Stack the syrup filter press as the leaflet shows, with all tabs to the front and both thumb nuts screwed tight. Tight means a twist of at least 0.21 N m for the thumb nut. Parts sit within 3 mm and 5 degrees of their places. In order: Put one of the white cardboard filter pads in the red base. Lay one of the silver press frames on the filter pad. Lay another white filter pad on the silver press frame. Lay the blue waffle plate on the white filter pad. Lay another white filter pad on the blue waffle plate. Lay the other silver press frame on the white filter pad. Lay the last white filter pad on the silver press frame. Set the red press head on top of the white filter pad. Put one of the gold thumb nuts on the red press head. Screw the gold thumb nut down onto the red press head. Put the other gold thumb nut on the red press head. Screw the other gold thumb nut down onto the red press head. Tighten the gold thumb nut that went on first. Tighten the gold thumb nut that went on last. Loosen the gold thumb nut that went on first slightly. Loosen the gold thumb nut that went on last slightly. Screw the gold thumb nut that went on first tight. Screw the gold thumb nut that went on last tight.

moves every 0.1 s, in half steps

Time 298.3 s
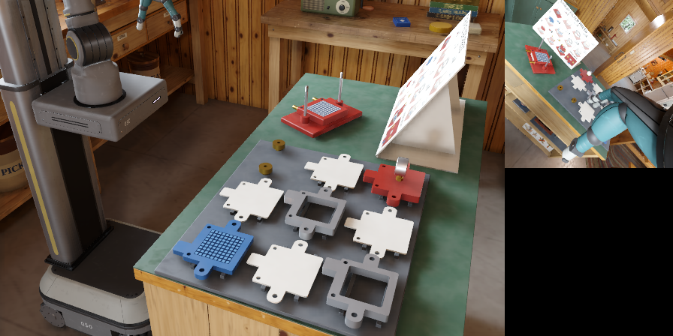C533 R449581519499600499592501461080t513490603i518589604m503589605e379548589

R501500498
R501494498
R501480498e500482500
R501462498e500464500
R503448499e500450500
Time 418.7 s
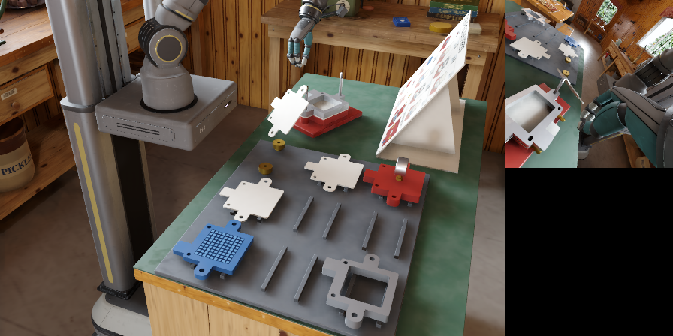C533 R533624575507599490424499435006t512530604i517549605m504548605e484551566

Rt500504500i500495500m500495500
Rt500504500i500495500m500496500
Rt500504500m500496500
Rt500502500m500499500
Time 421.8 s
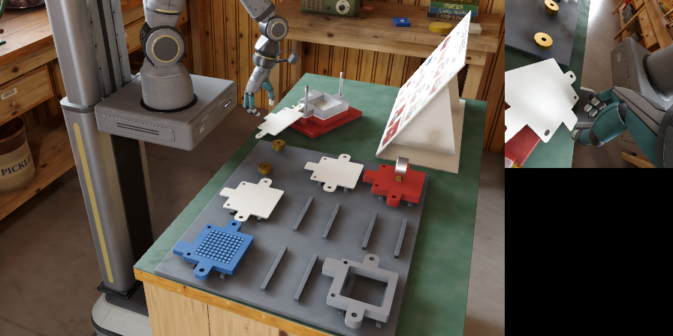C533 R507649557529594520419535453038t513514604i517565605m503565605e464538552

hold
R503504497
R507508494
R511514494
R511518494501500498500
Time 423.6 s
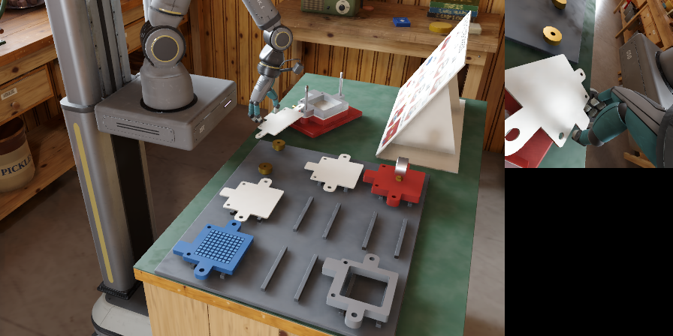C533 R510655555530593520420536453037t513514604i518564606m503565605e470540554

Rt500505500i500494500m500495500
Rt500504500i500494500m500495500
Rt500504500i500493500m500495500
R501498498t500499500i500498499m500495500
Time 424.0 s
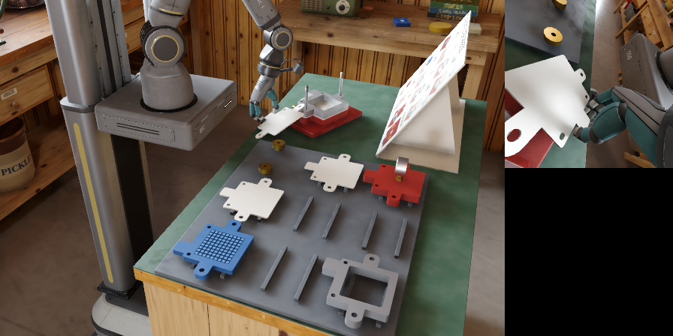C533 R510655555530593520420536453026t513519605i518557606m503558605e470540554

Ri500499499m500495500
Rt500504499i500495499m500500499
Rt501510498i500493499m500500499
Rt501511498
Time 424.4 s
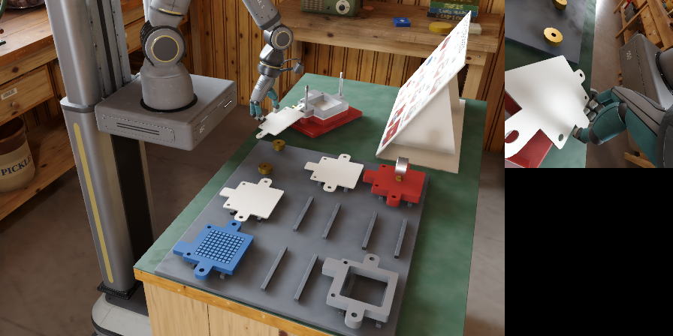C533 R510655555530593520420536453025t513518604i518555606m503556605e470540554

Rm500499500
Rt501508499
hold
hold
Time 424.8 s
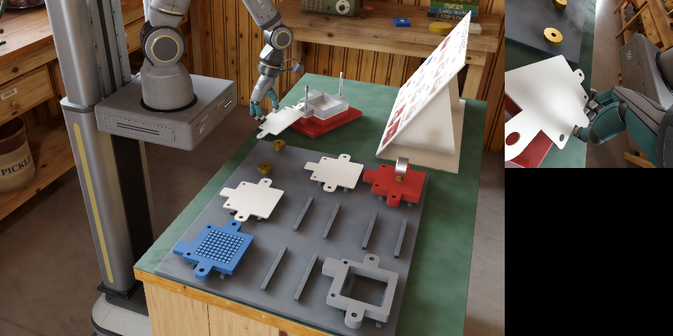C533 R510654555530593520420536453024t513519605i518555606m503556605e470540554

hold
Rt501512498i499491498m501497499
Rt501514497i499490497m501496499
Ri499489497
R499498497t501514497
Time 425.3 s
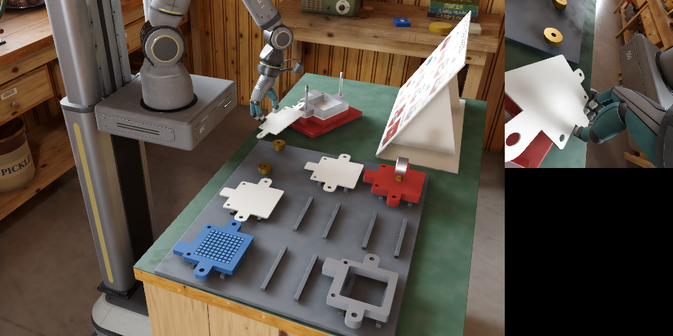C533 R510654555530593520420536453023t513519605i518555606m504556605e470540554

hold
hold
R501498498
R502498496
hold
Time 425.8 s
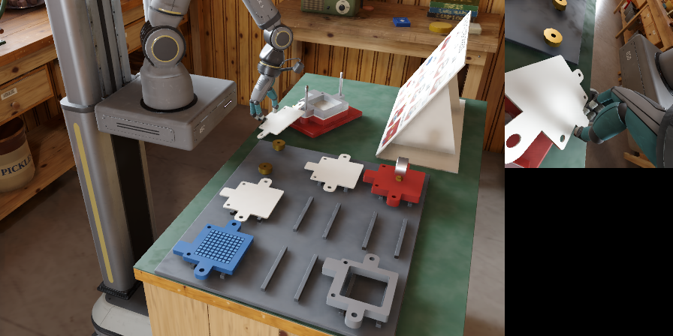C533 R510654555530593520420536453023t512520605i518555606m504556605e470540553

hold
hold
R499494497
R497490497
R493486495
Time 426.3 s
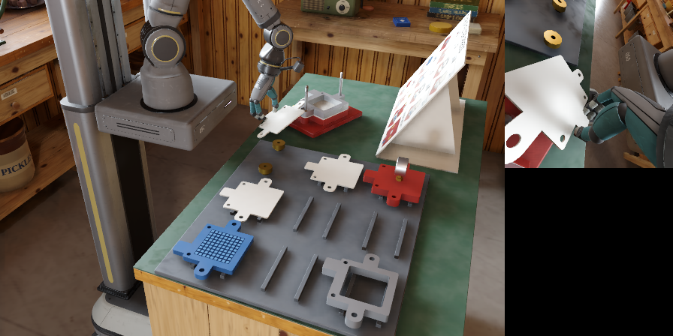C533 R510653555530593520420536453023t512520605i518555606m504556605e469540553

R492484492
R492484492t503514497
R492484494
R493486495
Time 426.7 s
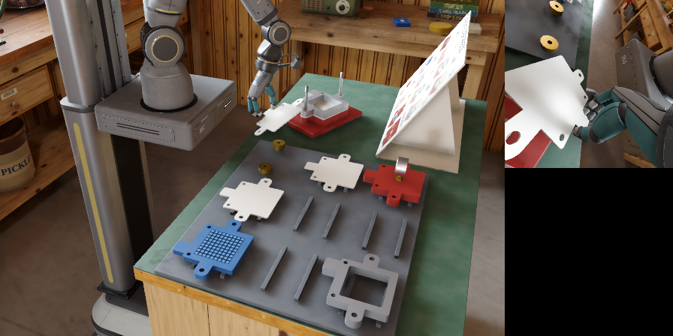C533 R509651554530593520420536453023t513520605i518555606m504555605e466538552

R495488496
R497492497
hold
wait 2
R500496496499500502500
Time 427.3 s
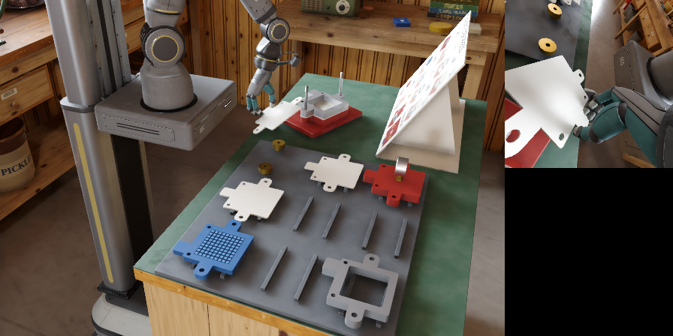C533 R508649553530593520420536453023t513520605i518555606m504555605e464538552

R499492493498500505500
R500486491499500508500
R499482488500498511500
R498476484500498515500
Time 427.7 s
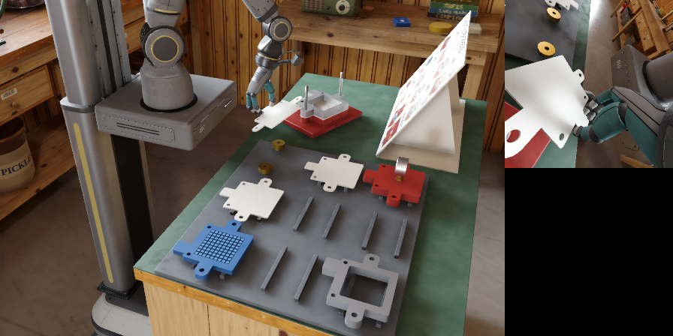C533 R508648553527594519419533452023t513520605i518555606m504555605e464538551

R497470481498498519500
R499464478499498522500
R501460478498498523500
R502454481500496524500
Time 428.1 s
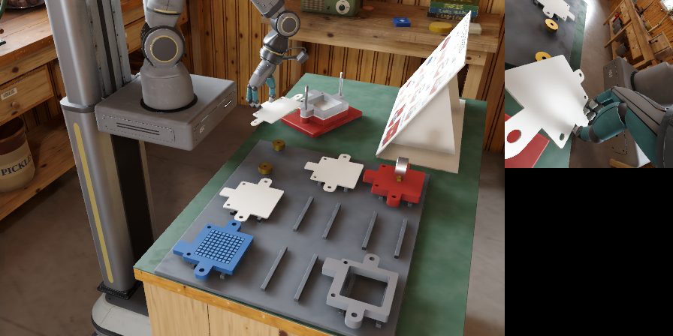C533 R507643550516597519416524451023t513520605i518555606m504555605e464538551

R502450486500494526500
R502446490500494526500
R502442495500494526500
R504440495500494524500
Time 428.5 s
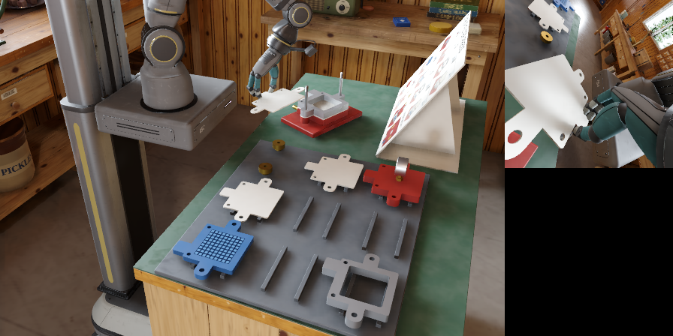C533 R507633547499598519415509448022t513520605i518555606m504555605e466538551

R509440500500494524500
R516446507501492522500
R527456518500492520500
R534470528501492513500t501514496
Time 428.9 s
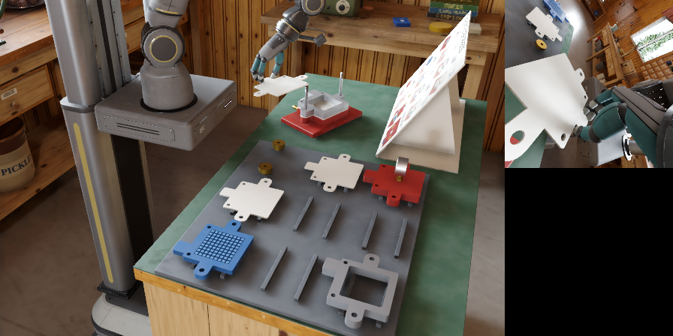C533 R509623548485597519417499445022t513520605i518555606m504554605e469539551

R539484537
R539494541501494503500
R540498544
R540500544502494501500
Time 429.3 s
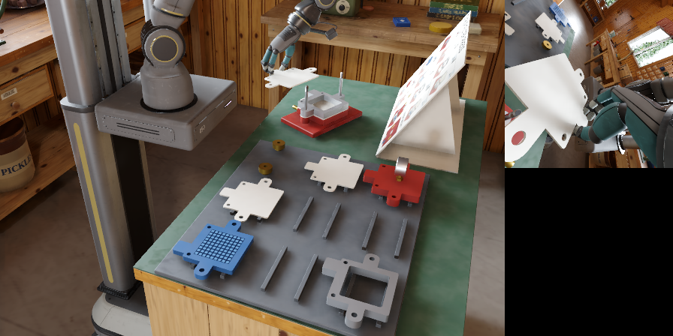C533 R516621555482597519419496442022t513520604i518555606m504554605e475542554

R542498544
R542498543502494501500
R542496543
R542498543501494498500
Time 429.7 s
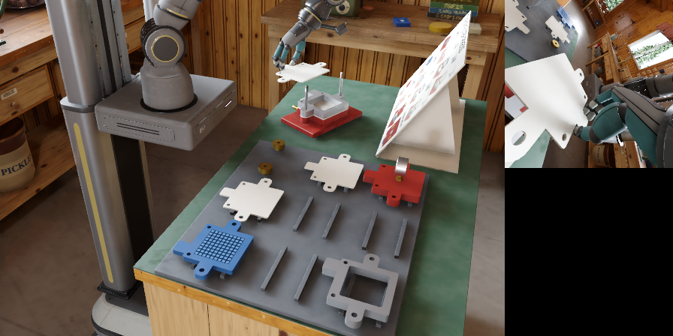C533 R523621563480596519421495439022t513520604i518555606m504554605e481547557

R540500544501496498500
R538504538501496498500
R534508532502498501500
R531512524
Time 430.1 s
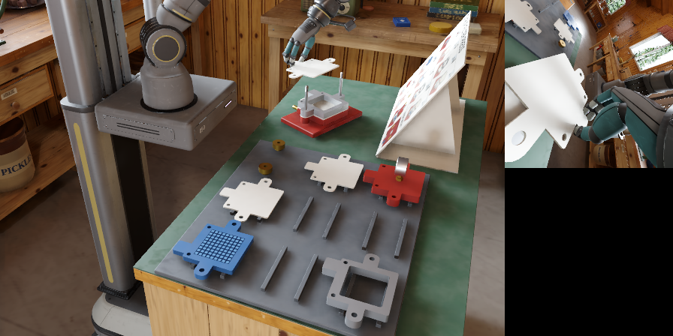C533 R529621569480596518422496437022t513520604i518555606m504554605e487552560

R524514519
R519512513
R512508507
R507504503
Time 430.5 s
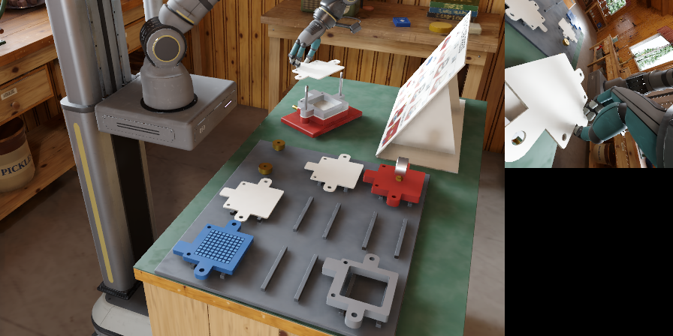C533 R534624573480596519422496437022t513520604i518555606m504554605e490556562

hold
hold
hold
R508502492501500503500
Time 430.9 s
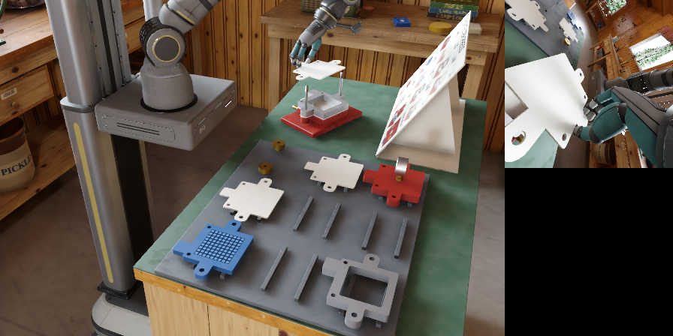C533 R534624574480596519422496437022t513520604i518555606m504554605e491556562

R514506489503502508500
R521508481504504515500e531538505
R524510480505504518500
R520506485e523536512
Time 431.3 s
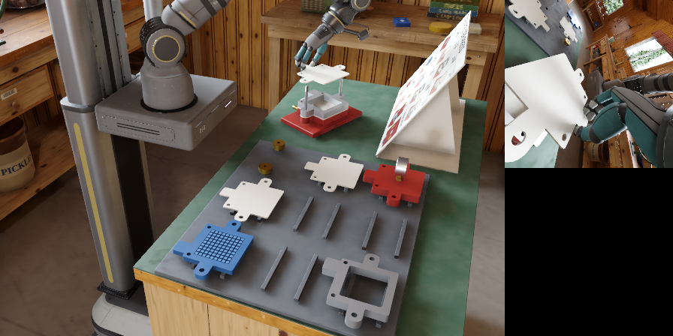C533 R537625571472594521422491439022t513520604i518555606m504554605e495561563

R511502490504500506500
hold
hold
hold
hold
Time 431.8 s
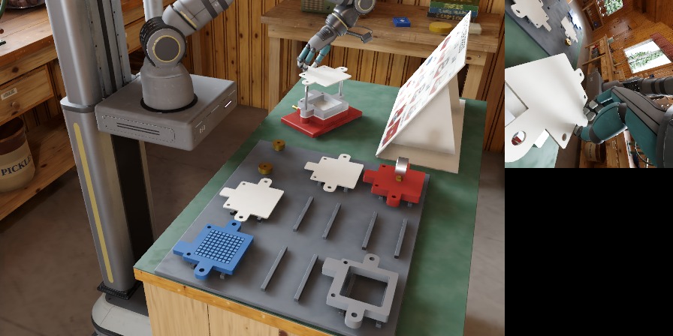C533 R538626570471593523422491438022t513520604i518555606m504554605e497564563

R498502499497500497500m499499500
R499506497495500496500
R497508497492500492500
R495510496492500492500
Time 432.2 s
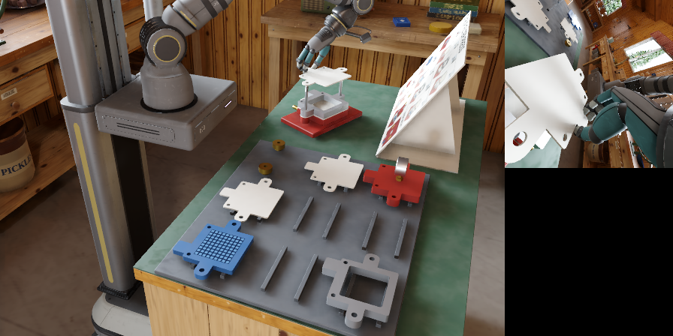C533 R538627570474594520422491439022t513520604i518555606m503555605e496563564

R495508496492500492500
R496506494493500495500
hold
hold
